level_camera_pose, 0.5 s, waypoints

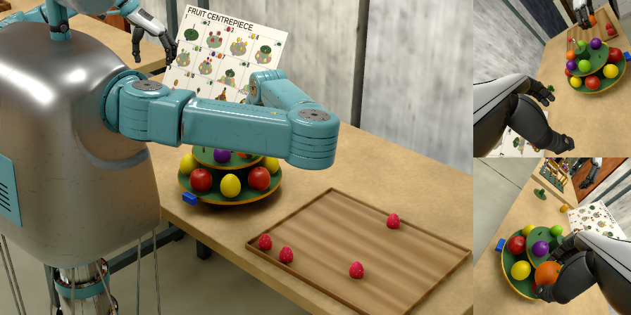R 2 836 1470, 0 100 0, -38 0 93, 40, tips 15 19 124, 21 74 125, 4 74 125. L -236 755 1811, 0 100 0, -98 0 20, 70, tips 15 -4 125, 21 -89 125, 4 -90 126. Base. Camera 1897, -1 51 86, 100 2 0
R501709618500600500462500593040t500500500i500500500m500500500 L441689703500600500402500520070t500500500i500500500m500500500 B500500500

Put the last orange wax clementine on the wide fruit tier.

R476708642500600500452499588026t500519496i499488497m500493498 L441689703501600500402501520070
